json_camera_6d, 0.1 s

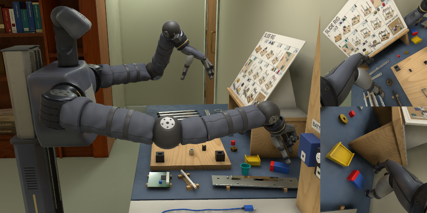R 433 165 1054, 46 88 12, 33 -29 90, 63, tips 18 7 125, 24 85 126, 6 86 126, -10 40 66, -21 39 60. L 154 -124 1302, 2 95 30, -100 3 -1, 96, tips 15 12 123, 21 -106 124, 4 -106 125, -13 -107 122, -28 -104 102. Base. Camera 1362, -2 -95 -30
{"right": {"position": [0.433, 0.165, 1.054], "rotation": [-0.821, 0.378, 0.427, 0.332, -0.293, 0.897], "gripper": 0.063, "thumb": [0.018, 0.007, 0.125], "index": [0.024, 0.085, 0.126], "middle": [0.006, 0.086, 0.126], "ring": [-0.010, 0.040, 0.066], "little": [-0.021, 0.039, 0.060]}, "left": {"position": [0.154, -0.124, 1.302], "rotation": [0.018, 0.304, -0.952, -1.000, 0.027, -0.010], "gripper": 0.096, "thumb": [0.015, 0.012, 0.123], "index": [0.021, -0.106, 0.124], "middle": [0.004, -0.106, 0.125], "ring": [-0.013, -0.107, 0.122], "little": [-0.028, -0.104, 0.102]}, "base": [0.000, 0.000, 0.000]}

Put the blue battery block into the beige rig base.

{"right": {"position": [0.433, 0.165, 1.054], "rotation": [-0.821, 0.377, 0.428, 0.332, -0.294, 0.896], "gripper": 0.063, "thumb": [0.015, 0.008, 0.125], "index": [0.024, 0.085, 0.126], "middle": [0.006, 0.086, 0.126], "ring": [-0.010, 0.040, 0.067], "little": [-0.021, 0.039, 0.060]}, "left": {"position": [0.153, -0.124, 1.303], "rotation": [0.019, 0.305, -0.952, -1.000, 0.028, -0.011], "gripper": 0.096, "thumb": [0.015, 0.012, 0.123], "index": [0.021, -0.106, 0.124], "middle": [0.004, -0.106, 0.125], "ring": [-0.013, -0.107, 0.122], "little": [-0.028, -0.104, 0.102]}, "base": [0.000, 0.000, -0.001]}
